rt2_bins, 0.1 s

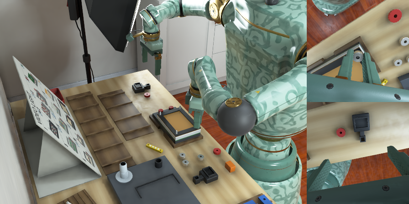R 346 -366 118, 1 0 -100, 2 -100 0, 110. L 330 -11 68, 0 0 -100, 68 73 0, 18. Base. Camera 869 811 825, -34 -75 -57, -91 42 -1

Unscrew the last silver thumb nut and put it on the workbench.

0 128 128 128 128 128 128 0 128 128 128 128 128 175 231 128 128 128
